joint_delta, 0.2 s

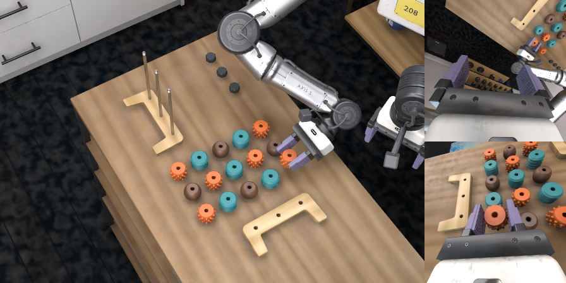R joints 70 28 -115 118 4 -110 -57, 474 -144 68, 83 -37 -42, -40 -92 1, 42. L joints 92 24 -65 96 94 -115 73, 508 89 385, 0 0 -100, 0 -100 0, 94. Torso joints 356. Camera 1292 206 1516, -44 -31 -85, -58 81 0

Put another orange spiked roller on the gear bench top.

R471478484452481520519486
